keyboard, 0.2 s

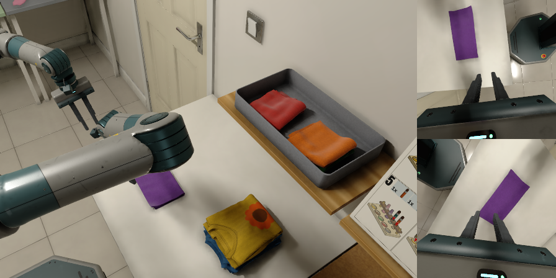R -235 960 747, 9 99 12, 50 -15 85, 40. L -427 933 959, 23 97 -9, -83 15 -54, 30. Base. Camera 1115, 0 73 69, 100 0 0

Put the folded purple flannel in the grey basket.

R> d3 f4 w12 k1 q6
